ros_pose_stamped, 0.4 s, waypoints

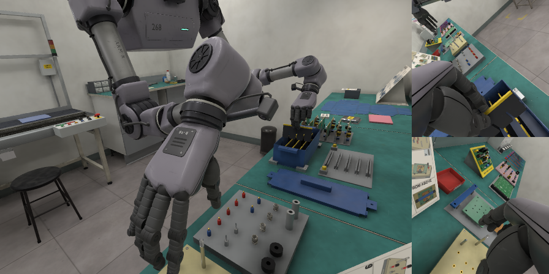R 466 -369 213, 0 0 -100, 11 -99 0, 96, tips 15 -12 123, 26 105 124, 5 106 125, -16 106 122, -40 102 103. L 409 324 146, 2 -9 -100, 10 99 -9, 0, tips 15 -41 124, 21 -53 125, 5 -52 125, -12 -43 56, -28 -41 51. Base. Camera 621 -521 427, -59 72 -36, 79 62 -6
right_pose: {position: {x: 0.4659, y: -0.3689, z: 0.2127}, orientation: {x: 0.999, y: 0.054, z: 0.000, w: 0.001}}
right_gripper: {position: 0.0960}
right_thumb: {thumb_x: 0.0150, thumb_y: -0.0120, thumb_z: 0.1231}
right_index: {index_x: 0.0259, index_y: 0.1055, index_z: 0.1244}
right_middle: {middle_x: 0.0050, middle_y: 0.1063, middle_z: 0.1253}
right_ring: {ring_x: -0.0161, ring_y: 0.1062, ring_z: 0.1217}
right_little: {little_x: -0.0397, little_y: 0.1021, little_z: 0.1032}
left_pose: {position: {x: 0.4086, y: 0.3239, z: 0.1459}, orientation: {x: 0.052, y: 0.998, z: -0.044, w: 0.013}}
left_gripper: {position: 0.0000}
left_thumb: {thumb_x: 0.0149, thumb_y: -0.0409, thumb_z: 0.1235}
left_index: {index_x: 0.0210, index_y: -0.0533, index_z: 0.1247}
left_middle: {middle_x: 0.0050, middle_y: -0.0517, middle_z: 0.1251}
left_ring: {ring_x: -0.0118, ring_y: -0.0431, ring_z: 0.0557}
left_little: {little_x: -0.0278, little_y: -0.0406, little_z: 0.0508}
base: {forward: 0.0000, left: 0.0000, turn_left: 0.000}

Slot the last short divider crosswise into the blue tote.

right_pose: {position: {x: 0.4661, y: -0.3690, z: 0.2128}, orientation: {x: 0.999, y: 0.054, z: 0.000, w: 0.001}}
right_thumb: {thumb_x: 0.0150, thumb_y: -0.0119, thumb_z: 0.1231}
right_index: {index_x: 0.0259, index_y: 0.1054, index_z: 0.1244}
right_middle: {middle_x: 0.0050, middle_y: 0.1062, middle_z: 0.1253}
right_ring: {ring_x: -0.0161, ring_y: 0.1062, ring_z: 0.1218}
right_little: {little_x: -0.0397, little_y: 0.1020, little_z: 0.1032}
left_pose: {position: {x: 0.4086, y: 0.3238, z: 0.1392}, orientation: {x: 0.050, y: 0.998, z: -0.045, w: 0.017}}
left_gripper: {position: 0.0005}
left_thumb: {thumb_x: 0.0200, thumb_y: -0.0735, thumb_z: 0.1060}
left_index: {index_x: 0.0200, index_y: -0.0353, index_z: 0.1158}
left_middle: {middle_x: 0.0050, middle_y: -0.0356, middle_z: 0.1151}
left_ring: {ring_x: -0.0117, ring_y: -0.0432, ring_z: 0.0557}
left_little: {little_x: -0.0276, little_y: -0.0407, little_z: 0.0507}
